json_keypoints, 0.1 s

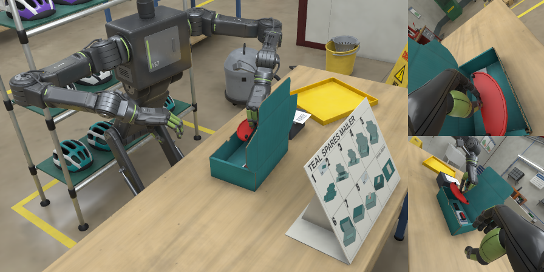R 432 -263 1041, 19 29 -94, 50 79 34, 42, tips 15 18 124, 20 75 125, 4 75 125, -13 76 122, -27 78 109. L 525 37 982, 0 0 -100, -43 91 0, 0, tips 14 -41 124, 16 -62 125, 7 -45 63, -10 -43 56, -22 -42 51. Base. Camera 1346 -911 1768, -63 55 -55, 69 72 -7
{"right": {"points": [410.0, -297.5, 1153.9, 416.8, -287.2, 1030.5, 448.0, -238.2, 1051.9], "thumb": [14.9, 18.2, 124.1], "index": [20.4, 75.2, 125.2], "middle": [3.9, 75.0, 125.4], "ring": [-12.6, 75.9, 121.5], "little": [-27.2, 78.1, 108.9]}, "left": {"points": [525.0, 37.6, 1101.7, 520.3, 46.4, 981.7, 528.9, 28.3, 981.7], "thumb": [14.1, -40.7, 124.1], "index": [16.3, -62.2, 125.1], "middle": [6.7, -44.9, 63.2], "ring": [-9.8, -43.1, 55.9], "little": [-21.7, -42.1, 50.7]}, "base": [0.0, 0.0, 0.000]}

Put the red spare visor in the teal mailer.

{"right": {"points": [410.0, -297.2, 1153.8, 416.7, -287.1, 1030.4, 447.9, -237.9, 1051.8], "thumb": [15.1, 17.8, 123.9], "index": [20.4, 75.7, 125.0], "middle": [3.9, 75.2, 125.4], "ring": [-12.6, 75.7, 121.5], "little": [-27.2, 77.4, 109.3]}, "left": {"points": [533.9, 4.4, 1094.6, 531.3, 13.4, 974.5, 537.2, -5.7, 974.7], "thumb": [17.1, -55.9, 117.9], "index": [18.4, -47.2, 119.5], "ring": [-10.0, -42.5, 55.7], "little": [-21.4, -42.1, 50.6]}, "base": [0.0, -0.1, 0.000]}
